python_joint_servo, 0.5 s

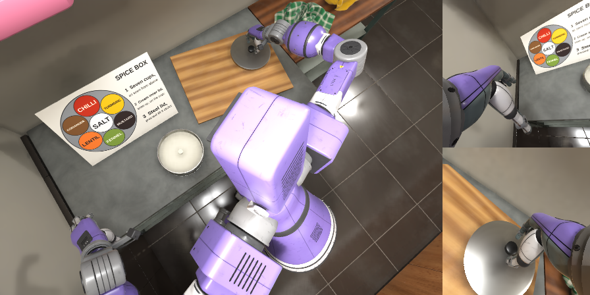R joints 110 96 -108 88 -108 30 -150, 420 -604 61, 0 0 -100, 91 -42 0, 31, tips 15 15 125, 15 79 125, 7 43 74, -10 40 66. L joints 48 83 15 134 84 -93 42, 391 317 325, 0 0 -100, -100 0 0, 96, tips 15 12 123, 21 -106 124, 4 -106 125, -13 -107 122. Torso joints 407. Base. Camera 180 131 1060, 9 -24 -97, -84 -54 5
right.servo_j([1.926, 1.668, -1.888, 1.528, -1.880, 0.518, -2.615])
right.gripper.move(0.031)
right.move_thumb(0.015, 0.015, 0.125)
right.move_index(0.015, 0.079, 0.125)
right.move_middle(0.007, 0.043, 0.074)
right.move_ring(-0.010, 0.040, 0.066)
left.servo_j([0.842, 1.455, 0.253, 2.339, 1.461, -1.618, 0.734])
left.gripper.move(0.096)
left.move_thumb(0.015, 0.012, 0.123)
left.move_index(0.021, -0.106, 0.124)
left.move_middle(0.004, -0.106, 0.125)
left.move_ring(-0.013, -0.107, 0.122)
torso.move(0.407)
base.move(0.000, 0.000, 0.000)

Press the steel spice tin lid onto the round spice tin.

right.servo_j([1.900, 1.643, -1.910, 1.504, -1.894, 0.472, -2.584])
right.move_thumb(0.015, 0.015, 0.124)
right.move_ring(-0.010, 0.041, 0.065)
